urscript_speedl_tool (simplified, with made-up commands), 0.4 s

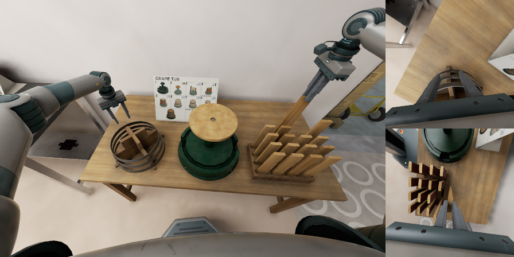R 487 400 484, 0 100 -1, 8 1 100, 14. L -419 643 579, 3 100 -4, 79 0 61, 60. Base. Head -5 52. Camera 786, 0 79 62, 100 0 0

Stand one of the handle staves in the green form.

right: speedl(in_tool([0.254, -0.029, -0.018, 0.01, -0.02, -0.55]), a=5)
right: rq_move(255)
left: speedl(in_tool([0.000, -0.001, -0.001, 0.00, 0.00, 0.00]), a=5)
left: rq_move(135)
set_base([0.000, 0.000, 0.000])
set_head([0.00, 0.00])
